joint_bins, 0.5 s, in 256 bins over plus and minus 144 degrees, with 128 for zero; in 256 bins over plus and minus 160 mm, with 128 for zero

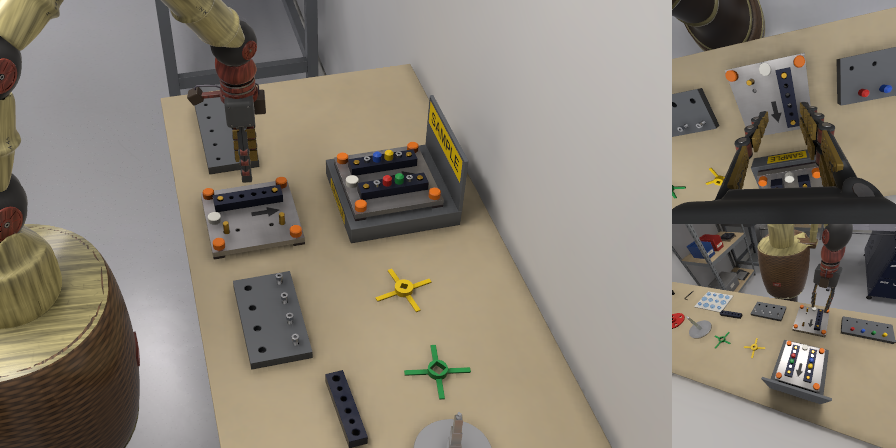R joints -37 15 33 97 0 33 46, 455 326 136, 2 1 -100, 15 99 1, 52. Torso joints 269. Base. Camera 308 -1055 1298, 17 70 -69, 97 -23 0

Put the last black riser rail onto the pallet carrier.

138 122 129 134 128 128 131 100 128 128 128 128
